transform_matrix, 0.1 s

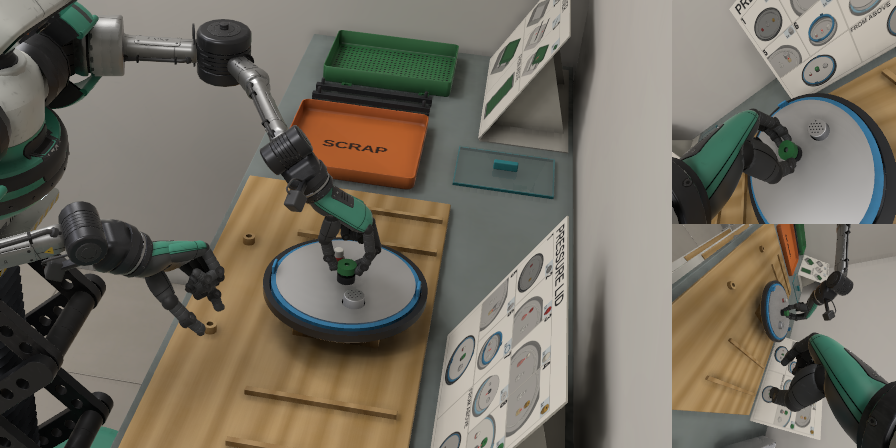R 460 -300 217, 63 -13 -76, 20 98 1, 24, tips 15 20 124, 15 74 126, 6 43 74, -10 40 66, -21 40 59. L 605 5 116, -1 1 -100, -99 -16 0, 23, tips 15 -29 124, 24 -67 125, 6 -66 124, -9 -40 63, -21 -39 57. Base. Camera 781 -1453 1149, -11 83 -55, 98 17 6
right matrix: -0.748 0.204 0.632 0.460 0.160 0.979 -0.127 -0.300 -0.644 0.006 -0.765 0.217; gripper: 0.024; thumb: 0.015 0.020 0.124; index: 0.015 0.074 0.126; middle: 0.006 0.043 0.074; ring: -0.010 0.040 0.066; little: -0.021 0.040 0.059
left matrix: 0.162 -0.987 -0.006 0.605 -0.987 -0.162 0.010 0.005 -0.011 0.004 -1.000 0.116; gripper: 0.023; thumb: 0.015 -0.029 0.124; index: 0.024 -0.067 0.125; middle: 0.006 -0.066 0.124; ring: -0.009 -0.040 0.063; little: -0.021 -0.039 0.057
base: 0.000 0.000 0.000

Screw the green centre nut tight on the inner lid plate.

right matrix: -0.748 0.205 0.632 0.459 0.160 0.979 -0.128 -0.300 -0.644 0.005 -0.765 0.217; thumb: 0.015 0.019 0.124; middle: 0.007 0.044 0.074; ring: -0.010 0.040 0.065; little: -0.021 0.039 0.059
left matrix: -0.303 -0.953 -0.004 0.604 -0.953 0.303 0.004 0.005 -0.003 0.005 -1.000 0.115; gripper: 0.008; thumb: 0.016 -0.047 0.119; index: 0.023 -0.058 0.123; middle: 0.006 -0.058 0.122; ring: -0.010 -0.040 0.061; little: -0.020 -0.039 0.055
